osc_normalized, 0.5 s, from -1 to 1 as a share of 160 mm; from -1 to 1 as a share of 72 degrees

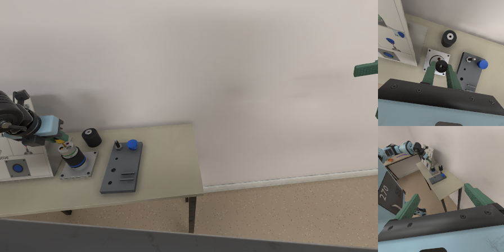R 365 -284 434, 24 88 -41, 97 -24 4, 110. L 426 444 173, 41 9 -91, 22 -97 0, 26. Base. Head 4 46. Camera 95 6 601, 69 5 -72, 7 -100 0

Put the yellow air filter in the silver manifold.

[0.000, 0.000, 0.000, 0.000, 0.000, 0.000, -1.00, -0.001, 0.039, -0.034, -0.002, 0.000, 0.008, 1.00, 0.000, 0.000, 0.000, 0.000, 0.000]
